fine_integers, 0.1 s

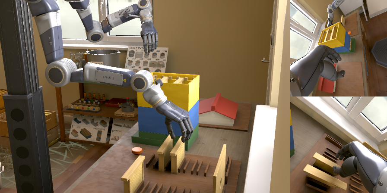R 565 -268 130, 7 5 -100, 97 -25 5, 28, tips 15 25 124, 21 68 126, 4 69 126, -13 69 122, -28 71 109. L 401 314 349, 0 -1 -100, -23 97 -1, 33, tips 15 -23 125, 21 -71 125, 4 -71 125, -12 -71 121, -27 -73 109. Base. Camera 557 -1384 605, -9 95 -28, 100 9 -2
56458,-26823,12996,24722,19275,1278,2815,1516,2522,12446,2072,6815,12564,388,6857,12572,-1260,6905,12160,-2775,7098,10921,40126,31430,34866,-3617,31175,-92,3285,1493,-2312,12474,2095,-7074,12544,392,-7119,12548,-1222,-7140,12140,-2732,-7286,10944,0,0,0

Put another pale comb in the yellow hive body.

56362,-26738,12544,24722,19273,1275,2814,1531,2527,12448,2069,6820,12562,390,6862,12569,-1258,6910,12157,-2773,7114,10922,40119,31444,34864,-3618,31181,-97,3257,1499,-2314,12478,2087,-7076,12471,395,-7126,12545,-1219,-7146,12137,-2740,-7301,10945,-5,11,-2
